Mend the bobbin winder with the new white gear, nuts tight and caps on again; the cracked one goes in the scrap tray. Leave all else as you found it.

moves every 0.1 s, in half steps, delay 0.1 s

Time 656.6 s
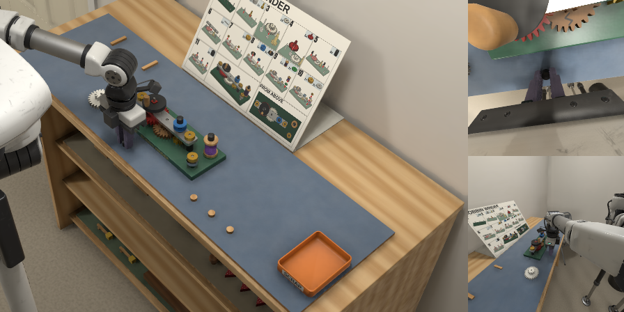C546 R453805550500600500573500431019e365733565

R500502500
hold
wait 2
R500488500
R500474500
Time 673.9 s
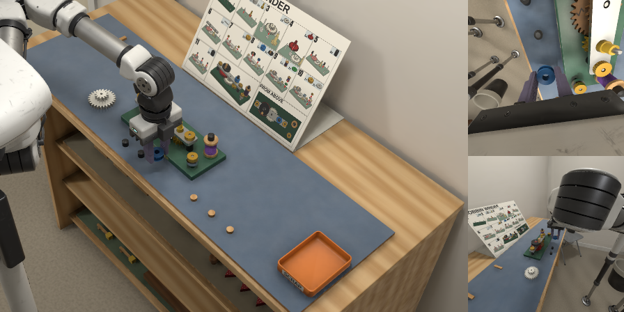C546 R474795530500600500573500568031e396719572

R500536503
R500530503
R500526500
R500520497
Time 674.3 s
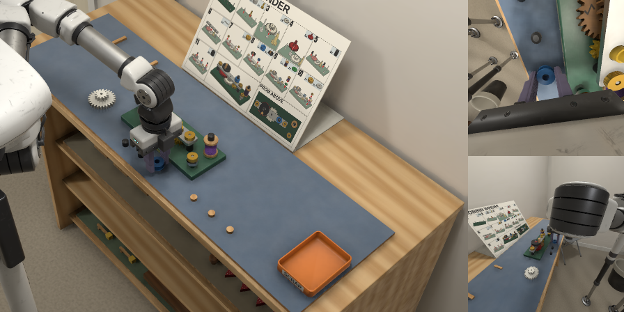C546 R474803530500600500573500568031e397723573

R500512497
R500506500
hold
hold
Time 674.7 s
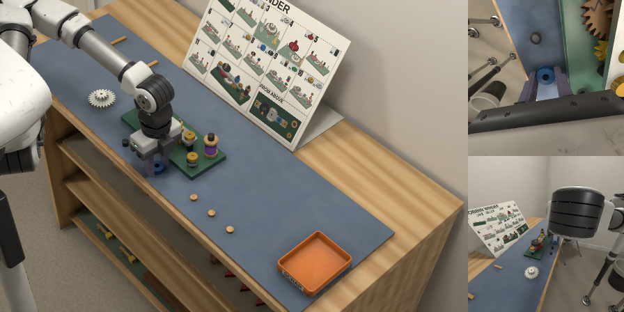C546 R474805530500600500573500568031e398724574

hold
R500500500500500500515
R500500500500500500512
hold
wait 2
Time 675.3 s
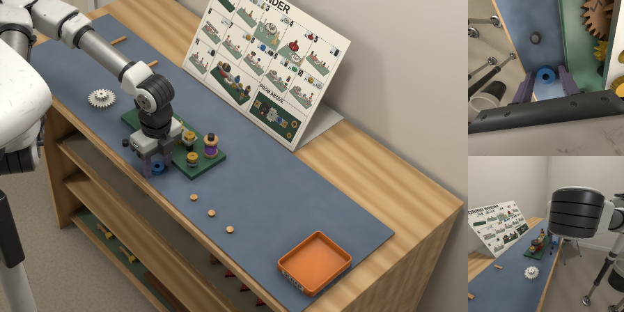C546 R474805530500600500573500568044e398724574

hold
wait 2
R500486500
R500472500
R500460497
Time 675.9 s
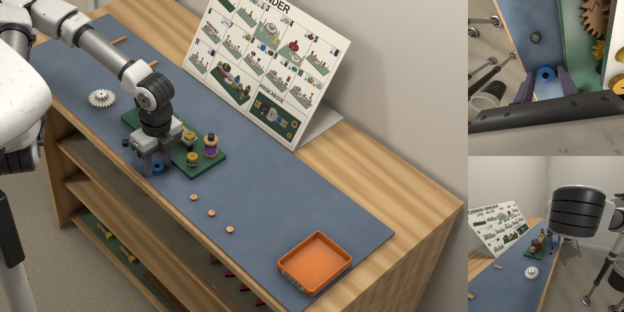C546 R474803530500600500573500568043e398724573

R501450496500500500503
R503440500500506500500e489480494
R500432503500514500512
R497426503500524500500
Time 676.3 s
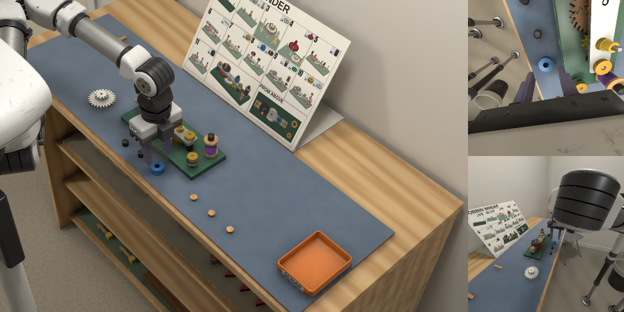C546 R474792529500600500575500566048e396719572

R498424506500534500508
R496436520500538500500
R494454539500538500507
R493474556499538502500
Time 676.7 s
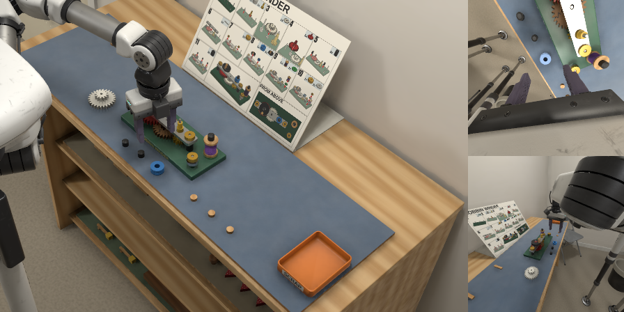C546 R473777532501600500589499546069e392716570

R494488567500536503500
R494496570502536501500
R493498569500538500500
R492500571500536500500
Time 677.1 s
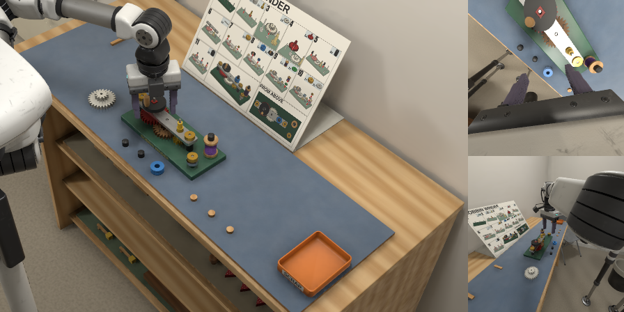C546 R472775546500600500598500520070e385721570

R492500573500534500505
R494500570503526500500
R497504564503514500500
R500518551502506501500
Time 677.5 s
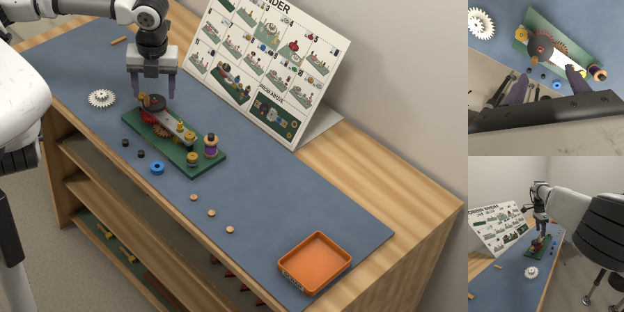C546 R470775561500600500600500498074e381726570

R498532537500502500497
R499540520
R499540507
R499538502500500500507
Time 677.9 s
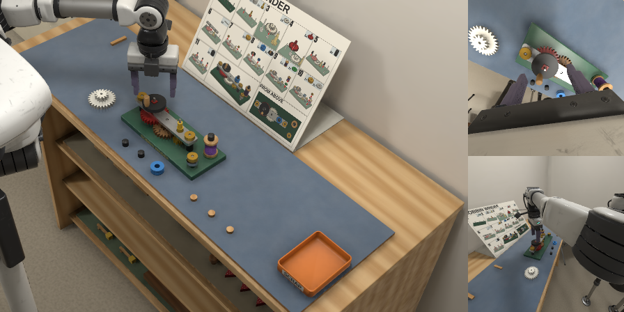C546 R470782568500600500600500497072e380730571

R499532502
R499526502
R500520500
R501512498
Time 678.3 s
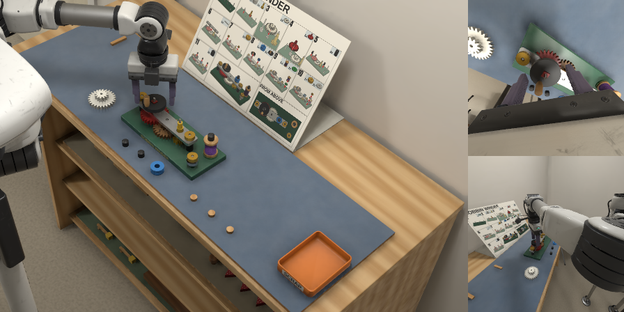C546 R470788568500600499600500496072e379734571

hold
R500500500
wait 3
R498500499500500500496
R496500499
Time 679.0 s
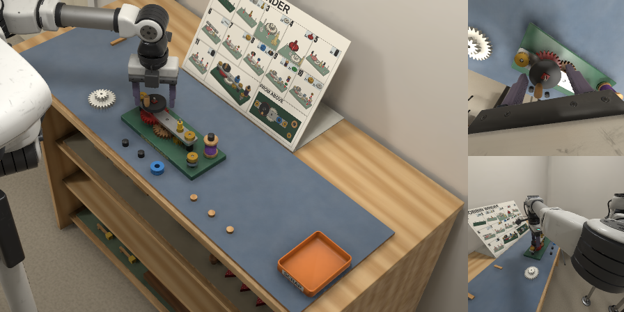C546 R470789568500600500600500496072e379735571

hold
R500500500500500500496
R500500500
R500500500500500500496
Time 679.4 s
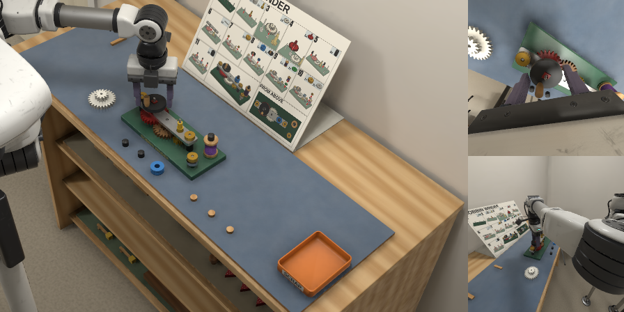C546 R469789568500600500600500496064e379735571

hold
R500500500500500500496
hold
R500500500500500500496
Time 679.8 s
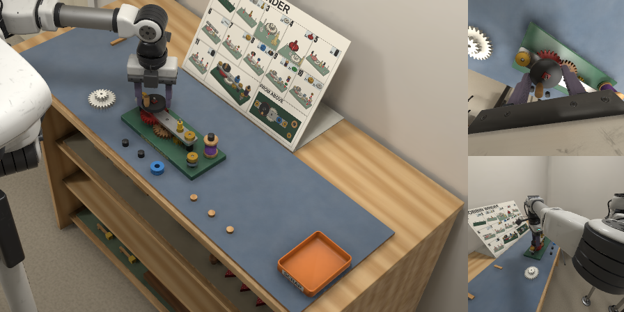C546 R469789568500600500600500496057e379735571

hold
R500500500500500500496
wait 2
R500498500
R500496500
R500494500
R499492502
R499490502
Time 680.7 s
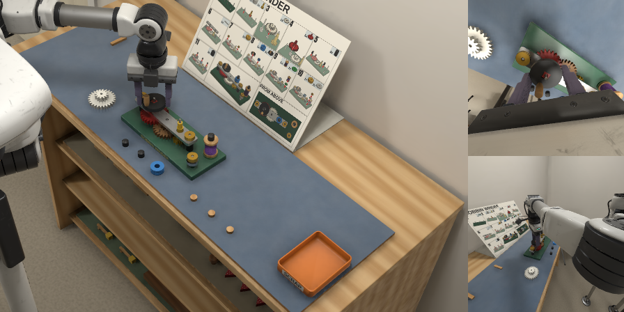C546 R469788568500600500600500496057e379734571

R500488500
R498488499
R500486497
R501484498
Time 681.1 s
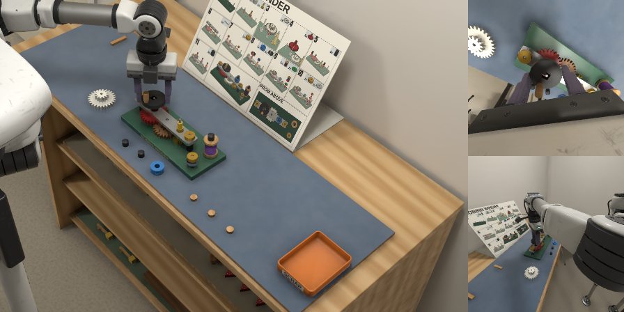C546 R469786568500600500600500496057e379733571

R501482498
R500482500
R500482500
hold
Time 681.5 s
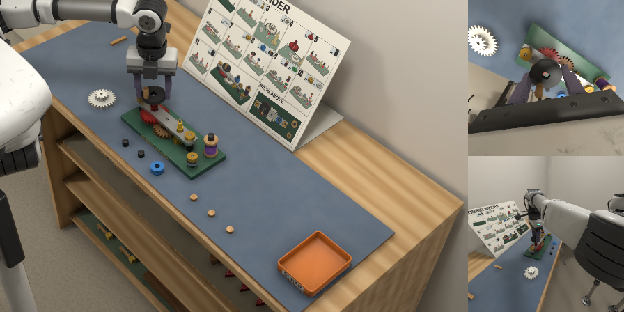C546 R469782568500600500600500496057e379731571

hold
R500500500
hold
R499498502
R495498516
R489498532
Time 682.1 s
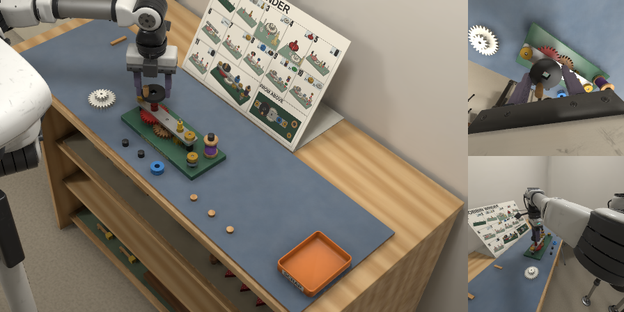C546 R469781568500600500600500496057e379731571

R483500543
R478498549
R474498561
R469500573
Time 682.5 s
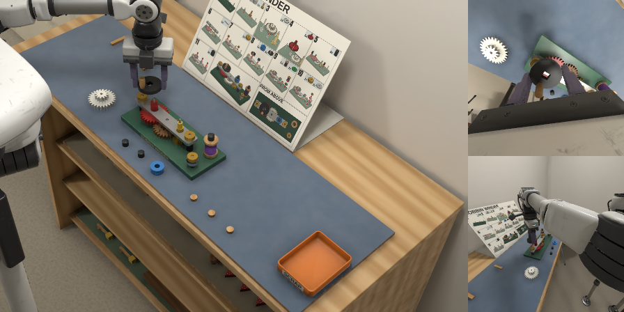C546 R466781576500600499600500496057e376731570

R468500577
R469504573
R474520564
R477538554
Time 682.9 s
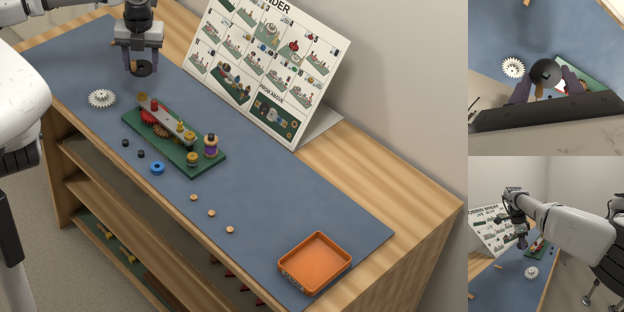C546 R459781592500600499600500496057e372733568

R484550536503500500500
R490554518
R497552507
R499550502
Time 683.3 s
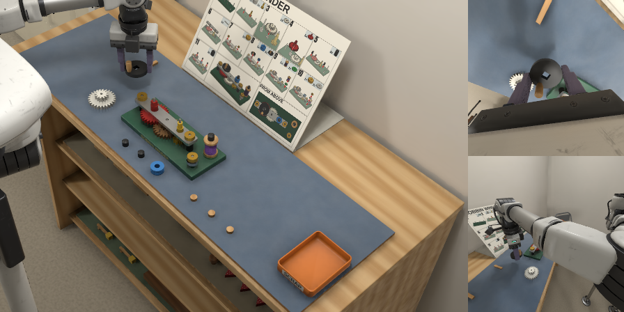C546 R455791600500600500600500496057e371738568

R498544499
R498540499
R501534498
R503528500
